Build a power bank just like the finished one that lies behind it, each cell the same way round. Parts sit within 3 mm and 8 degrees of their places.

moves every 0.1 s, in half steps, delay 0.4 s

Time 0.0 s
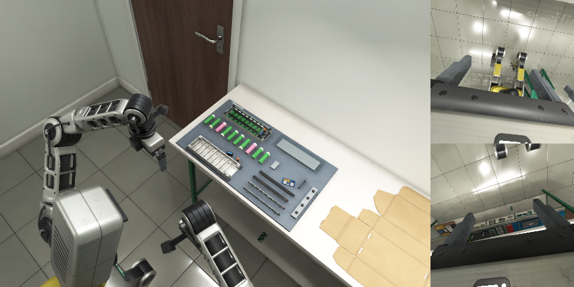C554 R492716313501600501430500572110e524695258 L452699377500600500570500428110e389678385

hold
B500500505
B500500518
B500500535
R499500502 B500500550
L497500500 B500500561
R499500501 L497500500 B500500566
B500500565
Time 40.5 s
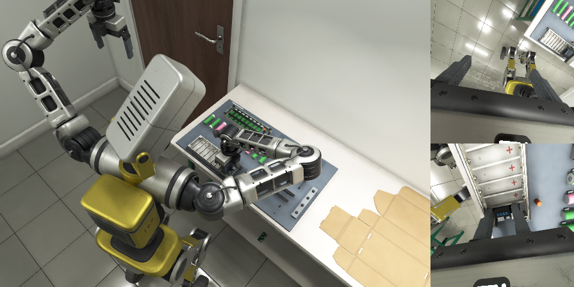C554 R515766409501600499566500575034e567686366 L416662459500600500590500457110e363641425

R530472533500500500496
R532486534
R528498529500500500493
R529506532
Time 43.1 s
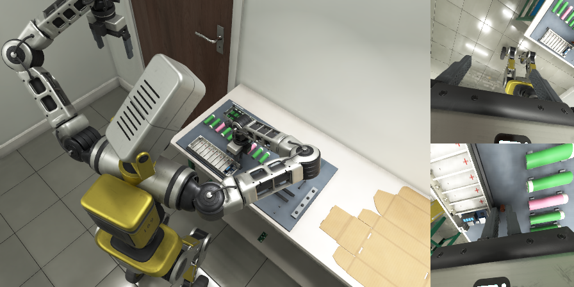C554 R526766422500600499567500575015e567687367 L416662459500600500590500457110e362641425

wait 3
R500500497500500500494
hold
R500500500500500500497
hold
hold
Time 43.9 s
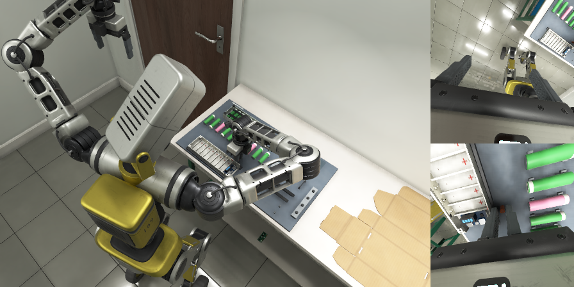C554 R526766421500600499567501575009e567687367 L416662459500600500590500457110e362641425

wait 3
R500482500
R498464496
R492454487
R486456479
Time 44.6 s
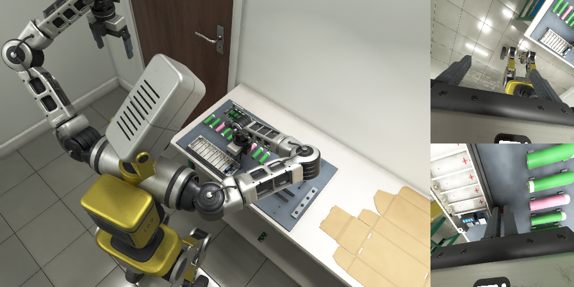C554 R526766421500600499567501575008e567687367 L416662459500600500590500457110e362641425

R484472478
R484490478
R482508474
R480520473
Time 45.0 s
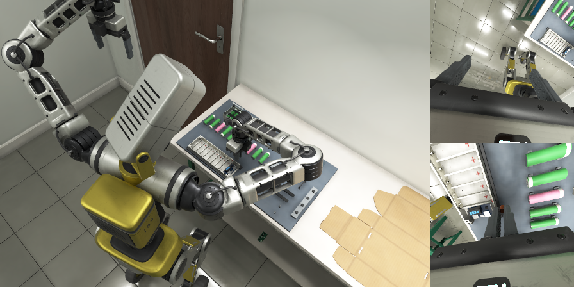C554 R524757419500600499567500575008e567683364 L416662459500600500590500457110e362641425

R486526482
R495526494
R498518499
hold
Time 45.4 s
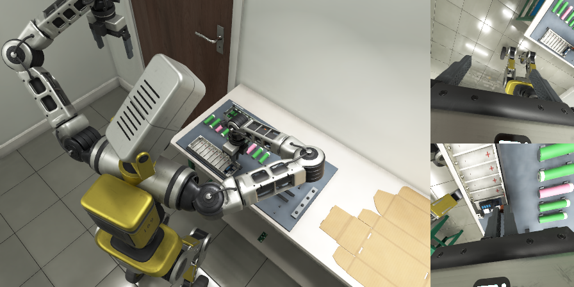C554 R520758413501600499567500575008e568684363 L416662459500600500590500457110e362641425

hold
hold
R500502503
R500506503e496494505
